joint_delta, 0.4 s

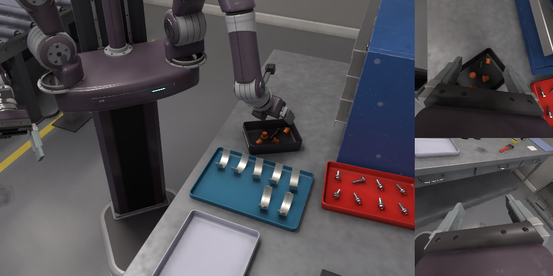R joints 76 5 50 132 -79 -61 146, 293 -324 1022, 86 11 -50, 33 -87 38, 94. L joints 10 20 37 104 125 -52 159, 308 379 982, -33 60 -73, 87 50 1, 94. Torso joints 762. Camera 1119 -153 1668, -72 28 -64, 36 93 0

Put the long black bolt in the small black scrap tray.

R500499500501500500500500 L446480457499581441452501
